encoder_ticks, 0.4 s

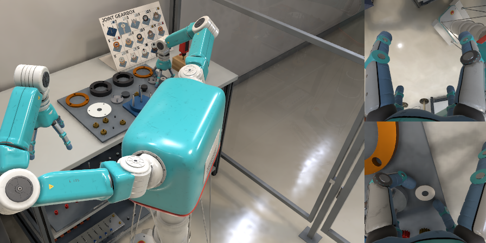R joints 83 104 -120 86 -66 54 -13, 313 -663 863, 0 0 -100, -100 3 0, 42, tips 0 -28 111, 96 0 108, 0 28 111, -93 0 111. L joints 98 76 -46 115 -54 115 -16, 321 270 1206, 0 0 -100, 0 -100 0, 126, tips 0 73 123, 73 0 123, 0 -73 123, -73 0 123. Torso joints 430. Base. Camera -265 888 1947, 21 -74 -64, -94 -33 6
2991,3237,686,3031,1297,2662,1902,42,0,-28,111,96,0,108,0,28,111,-93,0,111,3159,2908,1528,3358,1437,3359,1863,126,0,73,123,73,0,123,0,-73,123,-73,0,123,430,0,0,2048

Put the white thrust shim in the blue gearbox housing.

2991,3238,686,3032,1296,2662,1903,27,0,-22,111,97,0,109,0,20,111,-96,0,108,3160,2907,1528,3357,1437,3359,1863,126,0,73,123,73,0,123,0,-73,123,-73,0,123,430,0,0,2048
